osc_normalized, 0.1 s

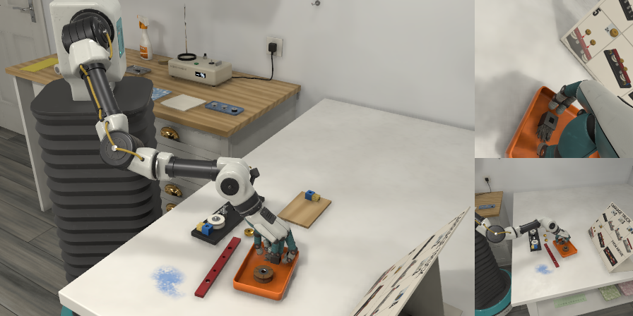R 499 -560 28, 0 0 -100, 91 -41 0, 52, tips 15 13 124, 24 81 125, 7 81 125, -10 40 66, -22 40 59. Base. Camera 364 -1542 825, 4 88 -47, 100 -4 1

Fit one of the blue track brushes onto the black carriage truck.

[-0.005, 0.002, 0.039, 0.000, 0.000, 0.000, -0.10, 0.000, 0.000, 0.000, 0.000, 0.000, 0.000, 0.000, 0.000, 0.000, 0.000, 0.000, 0.000, 0.000, 0.000, 0.000, 0.000, 0.000, 0.000]
